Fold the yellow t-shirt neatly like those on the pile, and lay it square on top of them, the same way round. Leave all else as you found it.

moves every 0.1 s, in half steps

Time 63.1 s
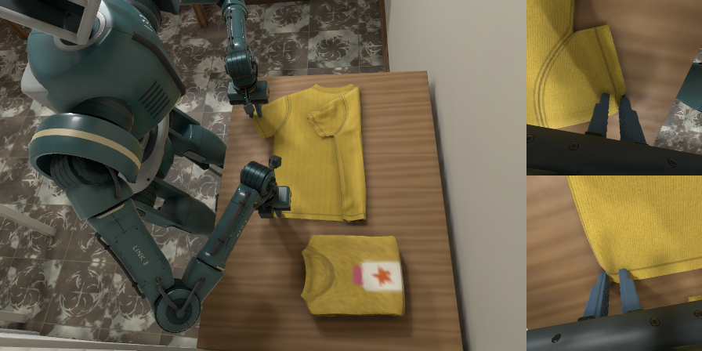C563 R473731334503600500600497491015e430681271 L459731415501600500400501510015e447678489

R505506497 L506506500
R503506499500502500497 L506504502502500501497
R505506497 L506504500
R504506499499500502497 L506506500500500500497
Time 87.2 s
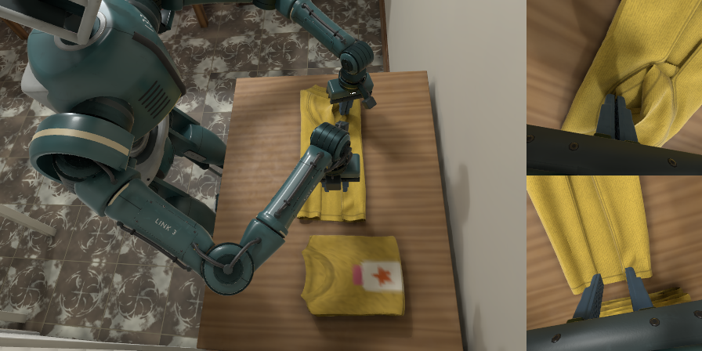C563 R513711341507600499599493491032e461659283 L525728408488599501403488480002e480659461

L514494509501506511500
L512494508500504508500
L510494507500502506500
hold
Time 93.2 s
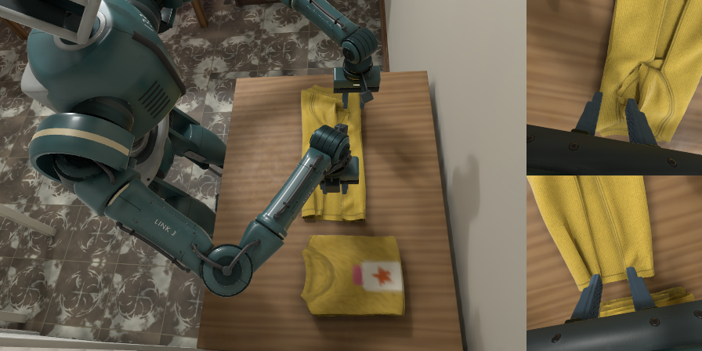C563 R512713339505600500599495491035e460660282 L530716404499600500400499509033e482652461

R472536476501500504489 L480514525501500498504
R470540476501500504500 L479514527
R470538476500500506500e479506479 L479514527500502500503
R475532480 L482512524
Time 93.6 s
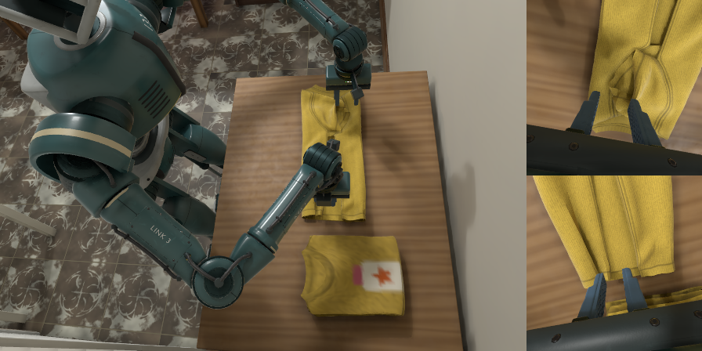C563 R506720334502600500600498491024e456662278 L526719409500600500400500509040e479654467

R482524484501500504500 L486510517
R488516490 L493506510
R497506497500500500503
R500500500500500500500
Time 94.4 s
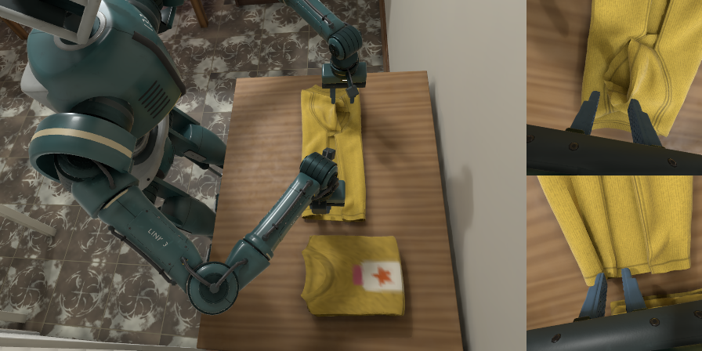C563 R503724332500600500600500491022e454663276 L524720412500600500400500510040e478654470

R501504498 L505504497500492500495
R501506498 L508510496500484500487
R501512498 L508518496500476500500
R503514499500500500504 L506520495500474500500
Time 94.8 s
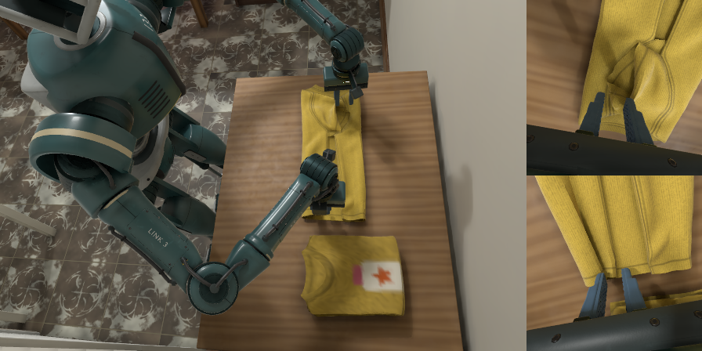C563 R503725332500600500600500491022e453663276 L525722411500600500400500500027e478655469

R503518499 L505522497500480500500
R500518500500500500497 L503522499500490500500
R498516499 L500522500
R500512500 L498518499500498500503
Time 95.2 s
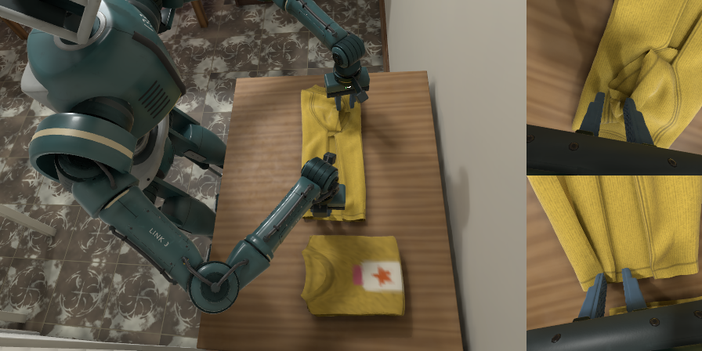C563 R503729332500600500600500491023e453664277 L526727411499600500400499490027e478658467

L500510500500500500503
L500504500500500500503
L500500500500500500494
hold
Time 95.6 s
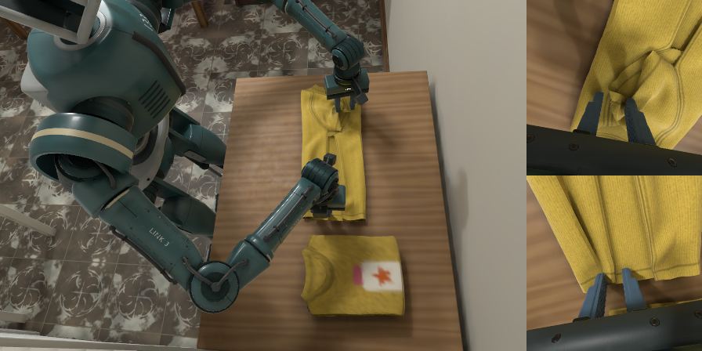C563 R503729332500600500600500491023e453665277 L526728411500600500401500490029e478658467

R500502500
hold
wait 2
R497500501500500500497
R497500501500500500494 L502500501500500500494
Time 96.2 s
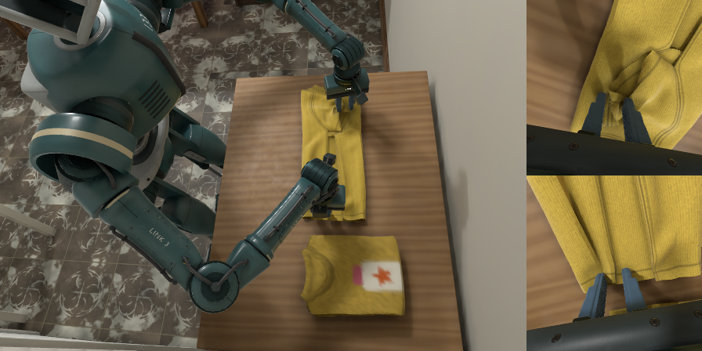C563 R503729332500600500600500491018e453665277 L526728411499600500401499490024e478658467

R498500499
R498500499500500500496 L500500500500500500492
L501500498
R498500499
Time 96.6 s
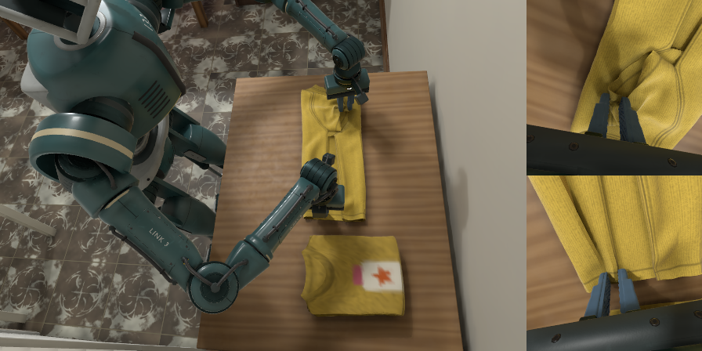C563 R503729332500600500600500491013e453665277 L526728411499600500401499490015e478658467

R498500499500500500496 L500500500500500500495
L500500500
R497500501
hold
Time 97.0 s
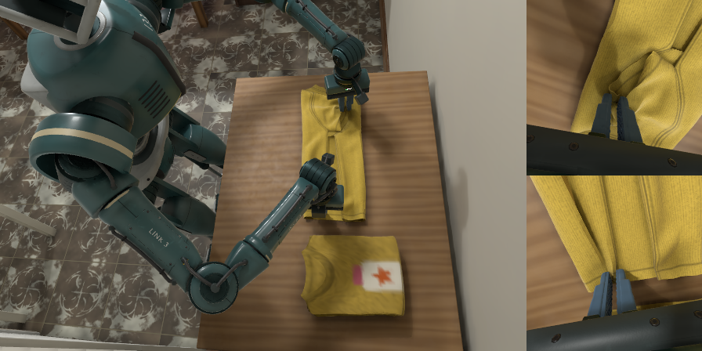C563 R502729332500600500600500491008e453665276 L526728411500600500401500490010e478658467

R498502499500500500497 L500500500500500500497
hold
R498500499500500500504 L502500501
R497500501
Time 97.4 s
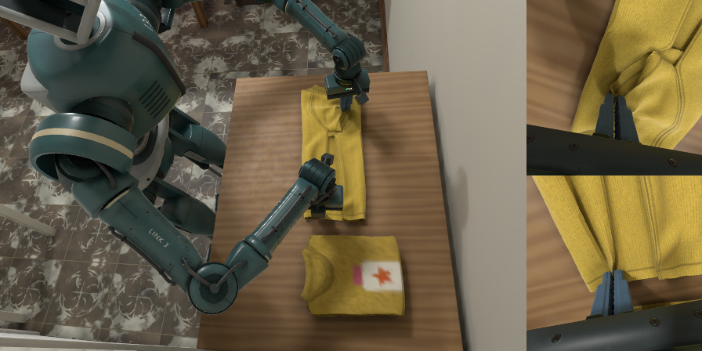C563 R502729332500600500600500491003e452665276 L526728411499600500401499490004e478658467

R497500501500500500495 L500500500500500500495
L500500500
hold
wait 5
R498496499 L501492498495500503500
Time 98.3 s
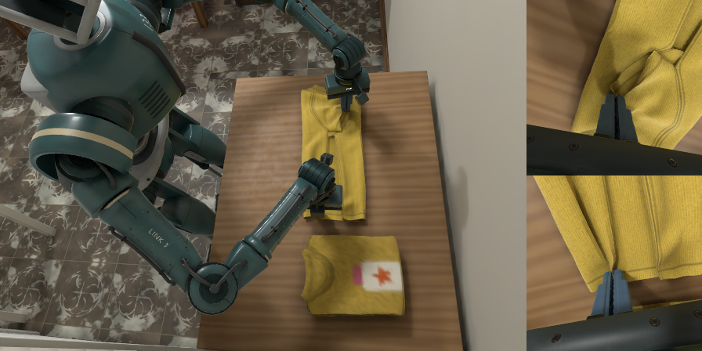C563 R502729332500600500600500491002e452665276 L526728411500600500401500490002e478658467

R498492499501500503500 L499482497491502503500
R496488499 L496472499486502506500
R496486501501500504500 L494468500483502507500
R494484500500500506500 L491464501481502509500
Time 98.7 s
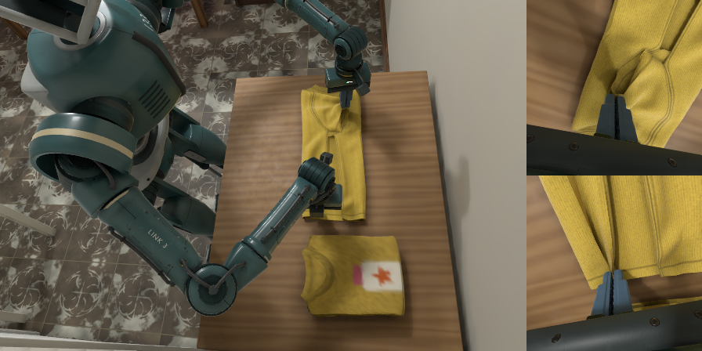C563 R501727332498600501600502491002e452664276 L525723411496599491401495491002e477657470

R492484500500500506500 L485462500479502508500
R490484499501500504500 L479458502479504508500e484486537
R485486500 L469456505479508506500
R479486500501500503500 L458454506478508504500
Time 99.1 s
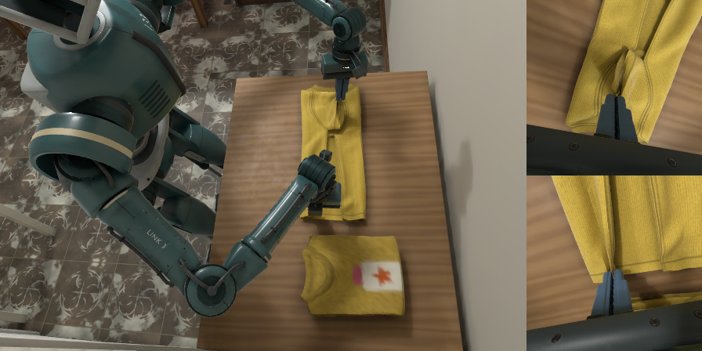C563 R499724332495600501599505491002e452663275 L521714411490597476401489496002e473655477

R473488500 L448456507479508502500
R470490501 L445464508481508500500
R470494501498500499500 L444470505483508501500
R474496502499500497500 L446478504485508502500
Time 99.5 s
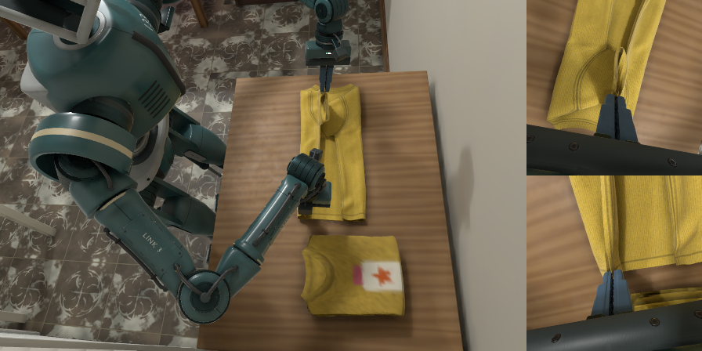C563 R493722332495600501599506491002e450662272 L510706412488592464401489503002e466654488

R475498500499500496500 L448482505487506500500
R477500501500500494500 L451488503490504499500
R479500502500500494500 L453490502492504500500
R483500501499500496500 L460492500492504500500
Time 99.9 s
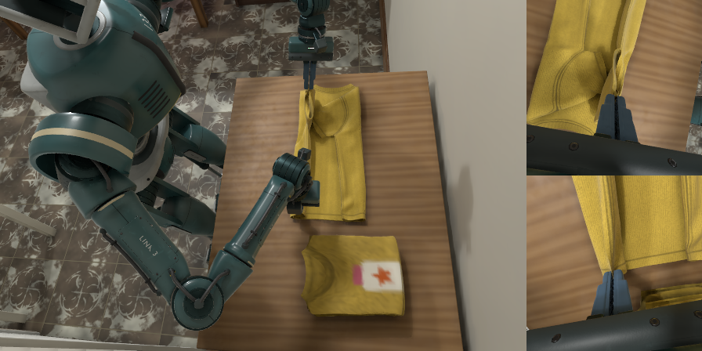C563 R488721332499600501600501491002e447663270 L500703413488589457401490507002e459654495

R487500500 L468494501494502500500
R491500501501500498500 L483498501
hold
hold
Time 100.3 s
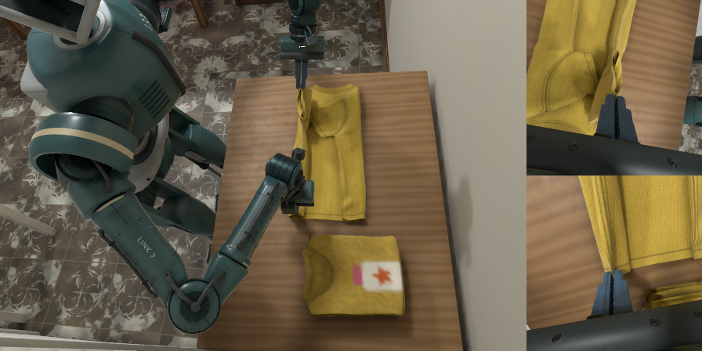C563 R486721332500600501600500491002e446663269 L495702413487588455401490508002e456653498

hold
hold
hold
R500494500499500502500 L500498500
R500488500500500506500 L497494501499502502500
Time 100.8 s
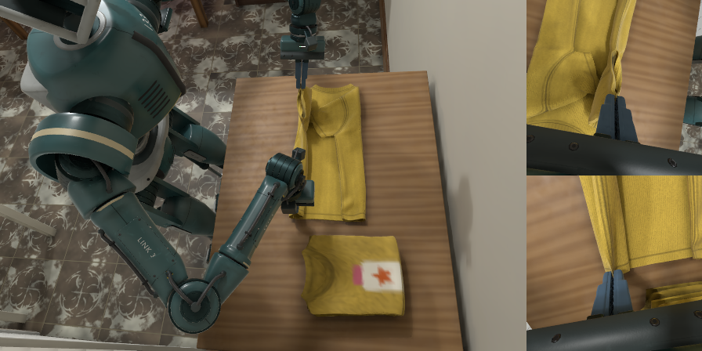C563 R486721333499600501600501491002e446663269 L495702413487588455401490508002e456653498

R498482499500500508500 L497492501
R499480497500500508500 L497492501499500502500
R501480498500500508500 L497492501499500504500
R501482498501500511500 L499492502501502504500
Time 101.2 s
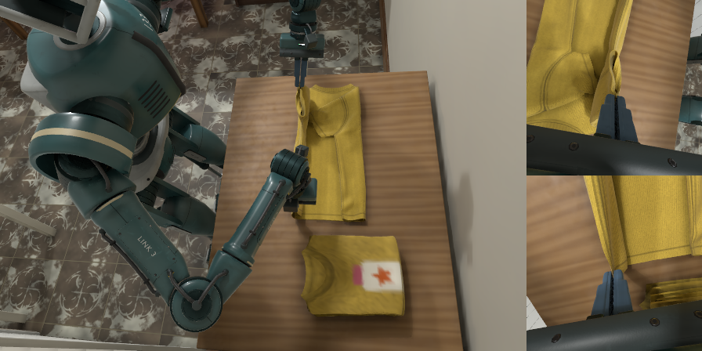C563 R486717332493600501599507491002e447661269 L495701414485588454401488509002e456653498

R500488500500498513500 L502496501501502504500
R503492499500498515500 L504498499502500507500
R507498498502500515500 L516502501500498513500
R513502498502502515500 L532506499502496515500
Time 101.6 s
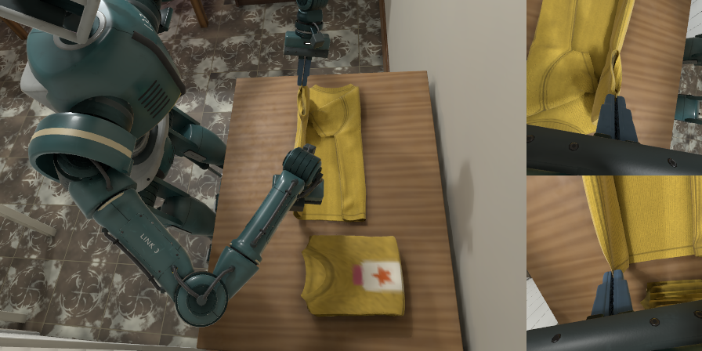C563 R487715332483598502598517491002e450661271 L497700414479587455402481508002e458653496

R517504499501500517500 L545512497503496518500e539504464
R520504498501500517500 L550516495505496518500
R520508496501500517500 L554520496505494518500
R520512496501500517500 L550526495505494518500
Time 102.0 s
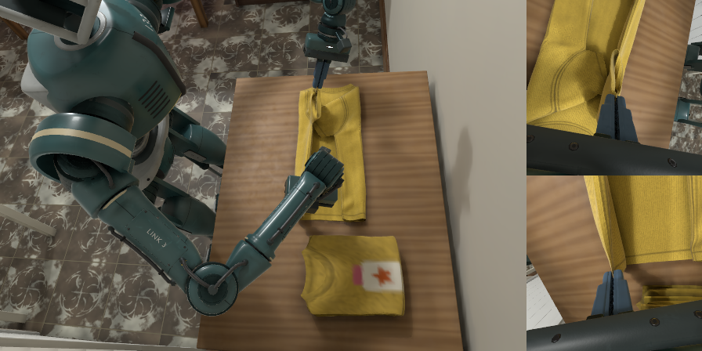C563 R491717331471596502595530491002e454661276 L508704413469585456405468504002e466655487

R519516500502500520500 L547534496505492516500
R517518499503500518500 L544540495503492516500
R515518498502500515500 L539540497504492514500
R513518498500500513500 L530538499505494512500
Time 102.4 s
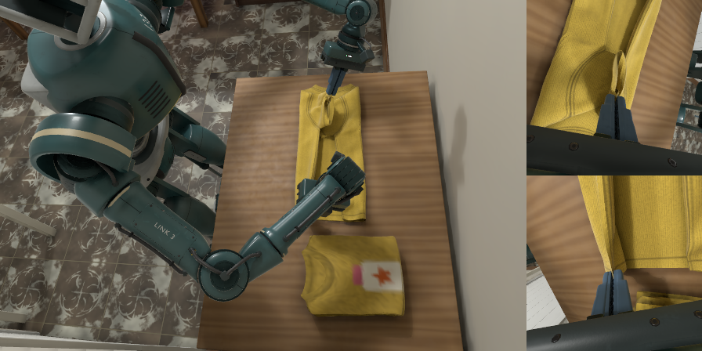C563 R494720331459591504591541492002e458663281 L516712412462582457410457498002e473658476

R511516499500500513500 L526536498505492510500
R508516500501500511500 L521534498505494510500
R506514500500500508500 L517530499506494508500
R506514500500500506500 L513526498504494508500
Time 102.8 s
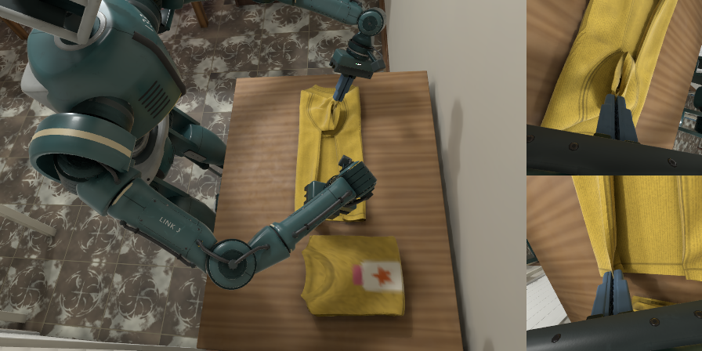C563 R496723331452588504587548492002e461664286 L520718412458580458413451493002e476660468

R504512499501500504500 L509522499504496508500
R502512501501500504500 L506518500503496505500
L504510501501498503500
R500502500
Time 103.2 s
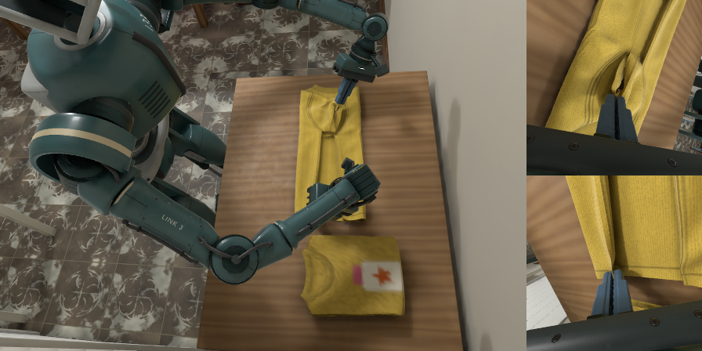C563 R497725331450587504586550492002e462665289 L521722412456579458415448491002e478661463

hold
L501500498
hold
L500500500
hold
L500500500
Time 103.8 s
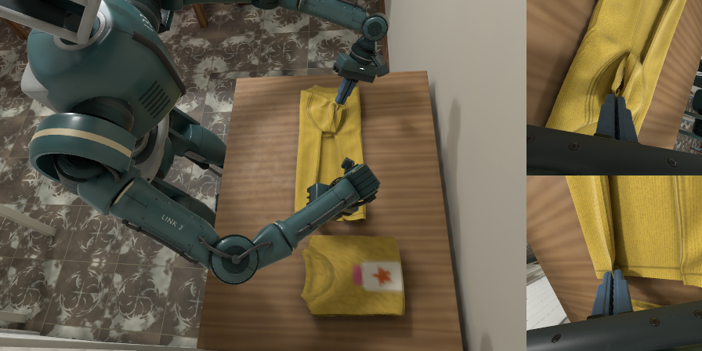C563 R497725331450587504586550492002e462665288 L521722412456580458415448491002e478661463

R500502500 L503502499501496503500
L506506495503490505500
R500504500 L508508494504486508500
R502504501 L511510493506484508500
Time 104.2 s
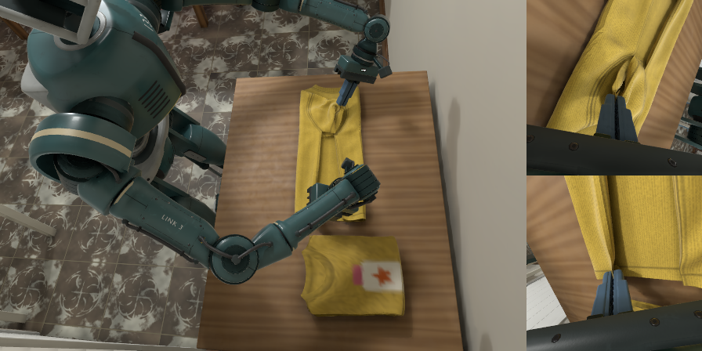C563 R497726331450587504586550492002e462665289 L523723411456579457418445483002e478662461

R502506501 L513508493508484509500
L513508493508484509500
R500504500 L508508494506484508500
R500504500 L506508495505488506500
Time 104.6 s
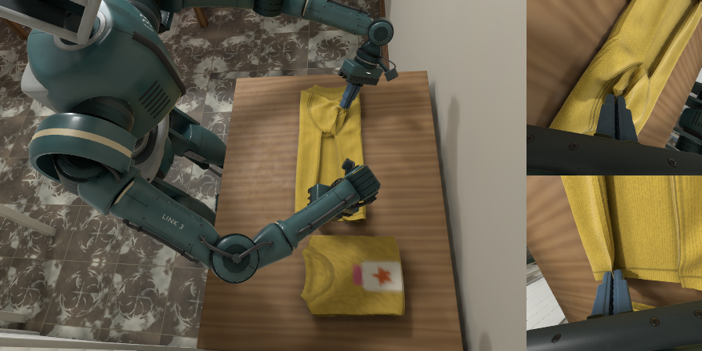C563 R497727331450587504586550492002e462665289 L525724409456578455424441472002e480662457

hold
hold
hold
R500500500 L500500500500498500500
R500502500502500501515 L502502501500498500514
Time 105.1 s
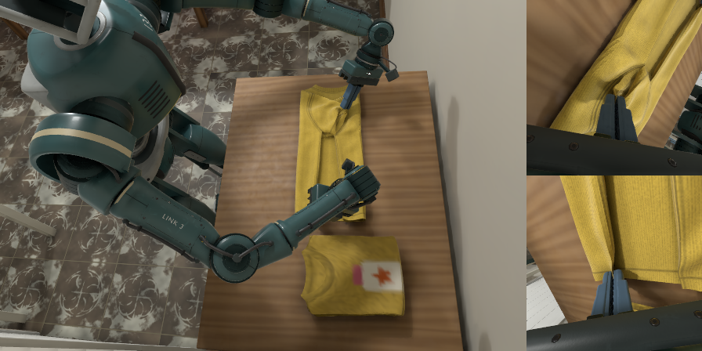C563 R497727331450587504586550492002e462665289 L525725409457578455425441470002e480662456

R502504501501500498506 L501502503503498499505
R502504501499500496506 L503502503503500497507
R504502499498500493500e500492492 L505502504504500495500
R506502500499500491509 L506502502504500493507
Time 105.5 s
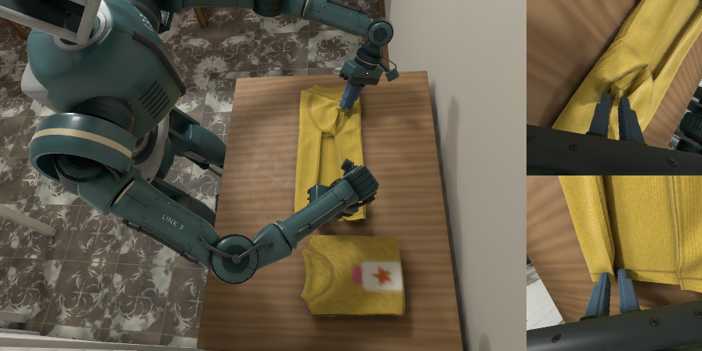C563 R497728331453588504588548492013e462665289 L526725410459580456424443469013e480662457

R511502499499500489500 L508502502505498491500e499490516
R513502498500500485500 L511502506508498488500
R518502497498500479500 L517502507512498481500
R521504498498500472500 L520502509516498476500
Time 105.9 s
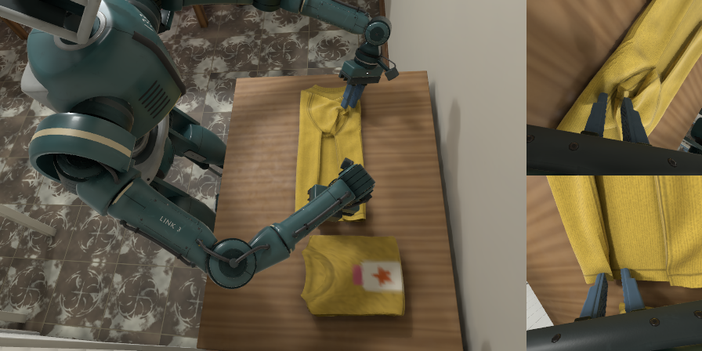C563 R500728331463593503592538492020e461664286 L528726411467586461419453464020e479660461

R525504500498500468500 L524502510517498472500
R526502498498500468505 L524500510519498472503
R524496497496504472500 L521498507518498476500
R521490498497508476500 L516492501515498480504
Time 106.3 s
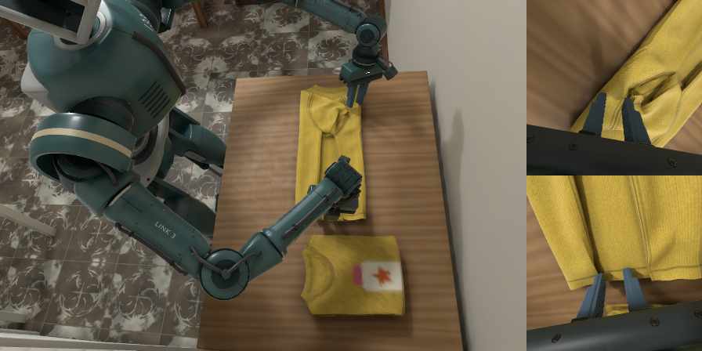C563 R505728330484599501598516490025e458663281 L533726412485595472413474459023e478657466

R520480498498510479500 L511484497512498483500
R515472498498510480500 L506476494511500487500
R513466500498514485500 L500472492509502490500
R514466502499516489500 L495472490508502494500
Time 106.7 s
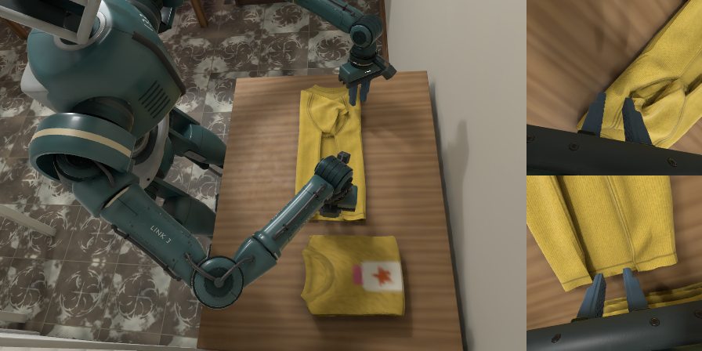C563 R509723330497600501598503482025e456662278 L534722411495598480411486457024e479654468

R514466502499514491500 L490472491508502496500
R511466504498512493500 L488472490508504496504
R510470503500512494500 L487474489506504495500
R510474503500510494500 L487478489503502497497
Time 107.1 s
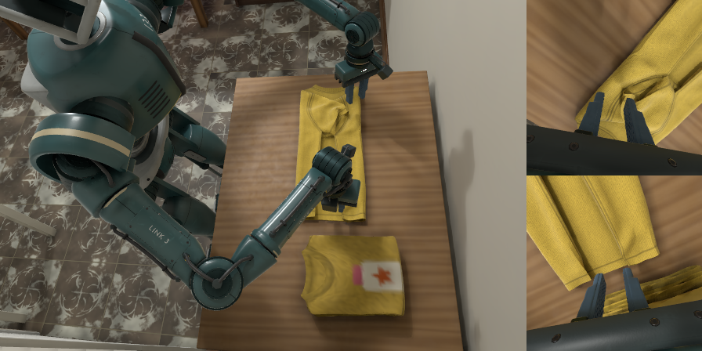C563 R511716331503600500596497473025e457659277 L532716409498599485410492458028e479651469

R506486502 L494486494
R502494501
hold
hold
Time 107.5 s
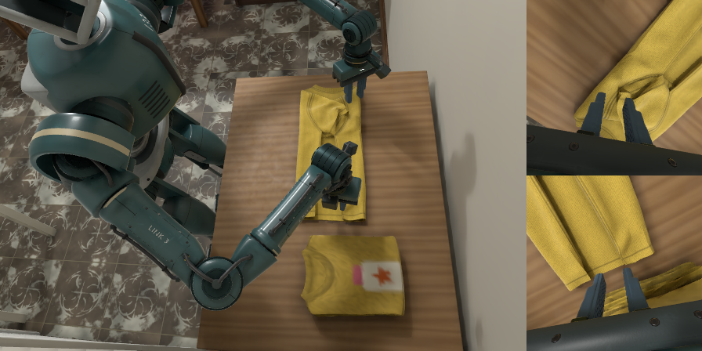C563 R512714331505600500595495470025e457659277 L531714408498599485409492458025e479651469

R500500500
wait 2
R504500499500506500500 L490496493502496501500
R508500500502512501500 L481494486504492501500
R513500500502516501500 L475490480504488499500
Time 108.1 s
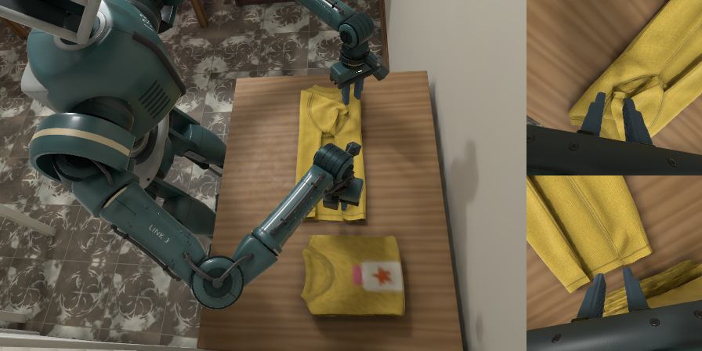C563 R513714331505600500594496465025e457659278 L529713407498599487411493455025e479651469

R515500500501518498500 L472490476504486499500e502490501
R515498498501520498500 L470488474504484499500e506488495
R517498499503522499500 L468488469504482499500
R520500498503524499500 L463490463504480499500
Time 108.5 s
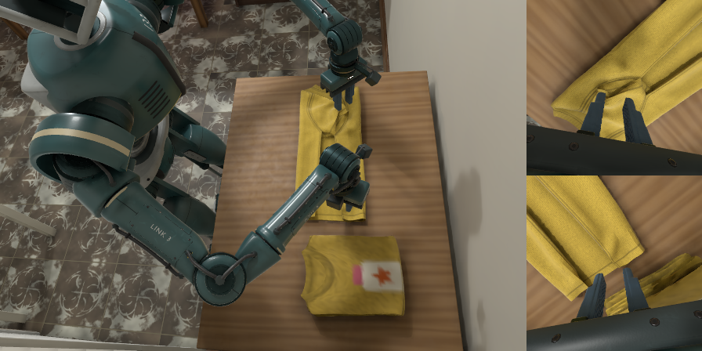C563 R517714331505600500587495452025e458659279 L522711401501600490417495444025e480649468

R519500500501528498500 L461492458506478500500
R518500497501530498500 L462490454506478500500
R518500497503532499500 L461490450506476500500
R518500497503532499500 L460492446506474500500
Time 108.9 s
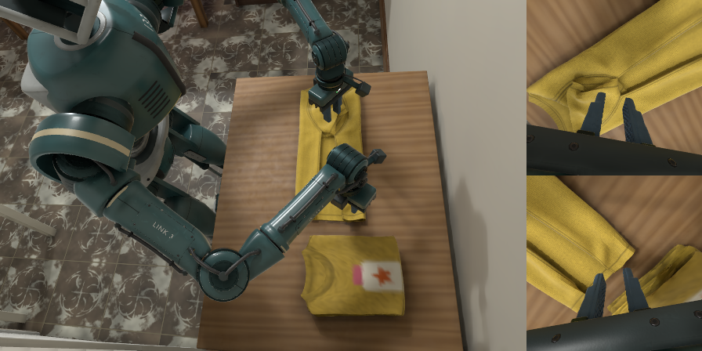C563 R520714330506600500574495433025e459660281 L514709391502600495428498431025e482649463

R518500497503534499500e508498509 L460494439506474500500
R518500497503534499500e506496506 L463496436506474500500
R516500497503536499500 L465500432504472501500
R513502498503536499500 L465502424500470500500
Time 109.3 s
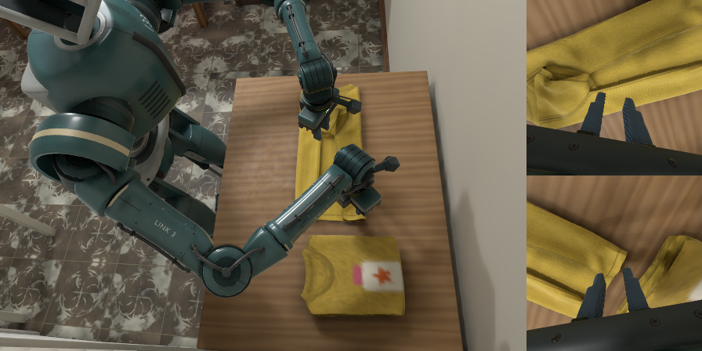C563 R524714329507600500555496417025e461660283 L506709377503600499443501418025e485650452

R512504495502536501500 L465504418499468497500e507504431
R512506495502538501500 L465508411499468497500
R510506495503536499500 L469512413499470497500
R509508497503536499500 L469516413496470499500
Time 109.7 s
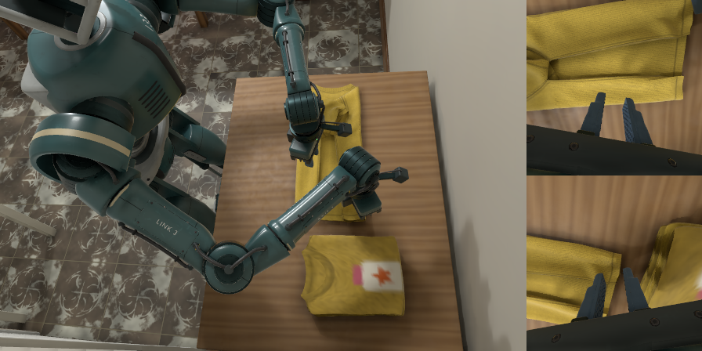C563 R526715328507600500531498405025e461661285 L499711359505600500463501407025e485652436

R508508494502534501505 L473514418497470497504
R506510495502534501500 L478514424499472497500
R503510497503532499500 L482516431499474497500
R503512499503526499497 L487518441498480499500
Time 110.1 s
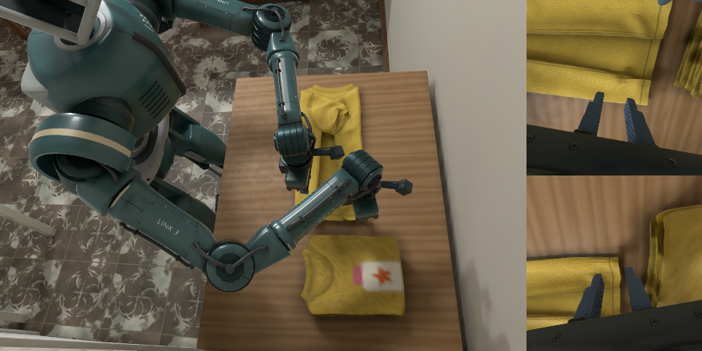C563 R527717328507600500508499400030e461663286 L495714344506600500483501402029e482655420

R501512498502518501500 L492518451498488499500
R500512500500514500500 L494520458498494499500
R499512504500514500500 L494522460498496499500
R498510512500514500500 L492524460500498500503e483500455
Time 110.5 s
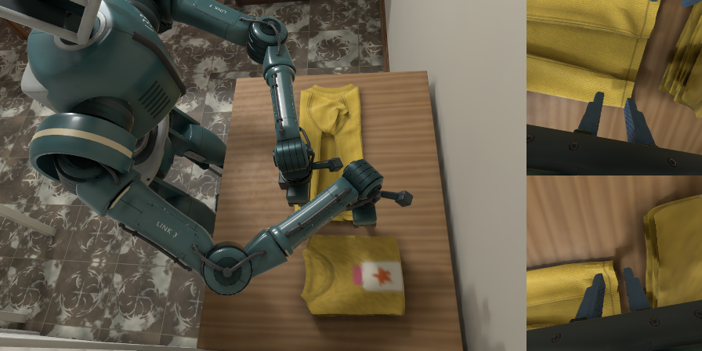C563 R528721325508600503500503400027e459665285 L494718336507600496491497400029e479657413

R499508516496516501500 L489522463
R498506518493518502500 L489522467508504500496
R498502520491520503500 L486520471511506504500
hold
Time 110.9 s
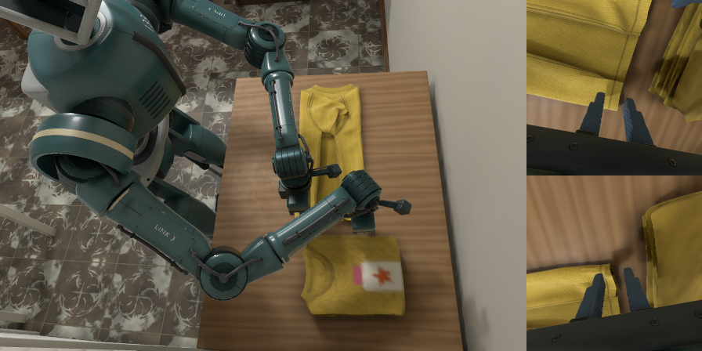C563 R528723324510599507499507400027e457667283 L494721332508599491495491400027e478658410

R499492525
hold
hold
hold
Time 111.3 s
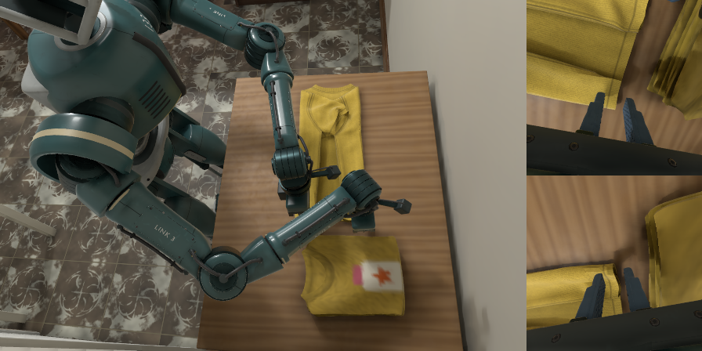C563 R528722327509599508498508400027e457667283 L493722330507599491494491401027e477659410

L494506494520510502500
hold
hold
hold
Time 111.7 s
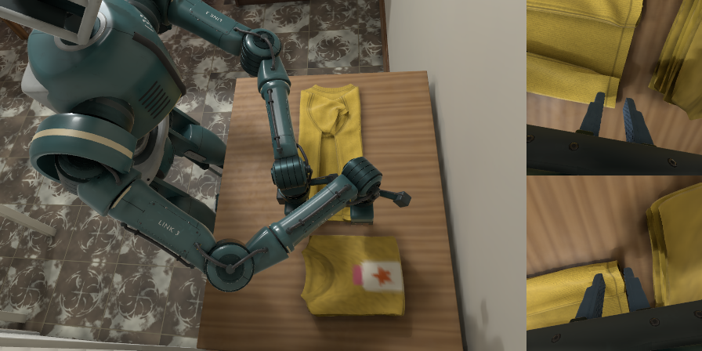C563 R528722327507600501492501400027e460666287 L492722330506600498491499400027e475658405

R498506499 L501506503
R496512499499502502500 L499512502504500501500
R496520499 L497520503504500501500
R496522499501502503500 L497522503506500502500
